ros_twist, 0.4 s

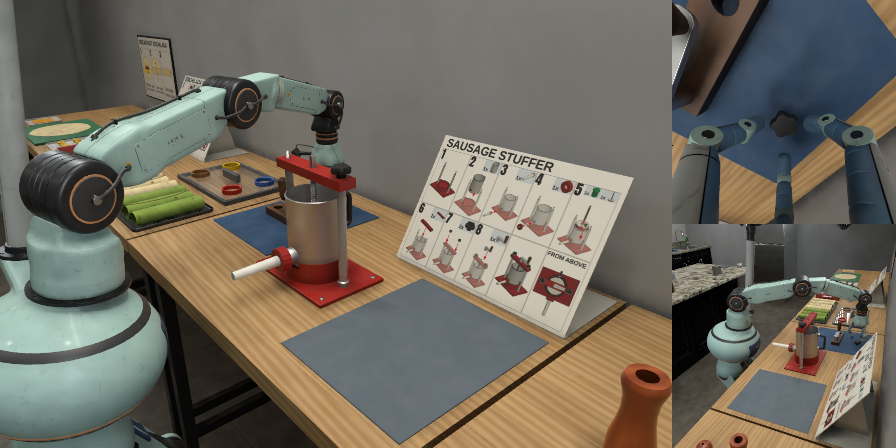R 654 205 54, 0 0 -100, 99 11 0, 51, tips 0 -33 146, 29 17 146, -29 17 146. Base. Camera -196 -913 566, 57 72 -40, 78 -62 -3

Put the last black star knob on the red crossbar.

twist: {linear: {x: 0.000, y: 0.000, z: -0.053}, angular: {x: 0.00, y: 0.00, z: 0.00}}
gripper: {position: 0.050}
thumb: {thumb_x: 0.000, thumb_y: -0.006, thumb_z: 0.004}
index: {index_x: 0.009, index_y: 0.005, index_z: 0.004}
middle: {middle_x: -0.008, middle_y: 0.004, middle_z: 0.004}
cmd_vel: {linear: {x: 0.000, y: 0.000}, angular: {z: 0.000}}
